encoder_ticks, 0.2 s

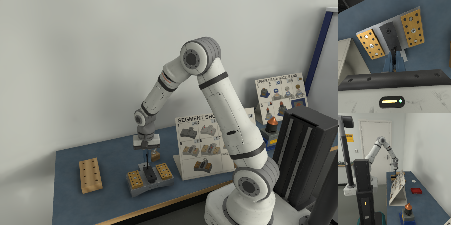R joints 66 28 117 0 34 -135, 247 -425 127, 1 -1 -100, 93 -36 1, 5. Torso joints 588. Base. Camera 543 343 806, -41 -78 -47, -88 47 0
2802,2366,3384,2049,2435,512,5,588,0,0,2048

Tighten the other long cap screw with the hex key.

2803,2368,3384,2050,2434,511,0,588,0,0,2048
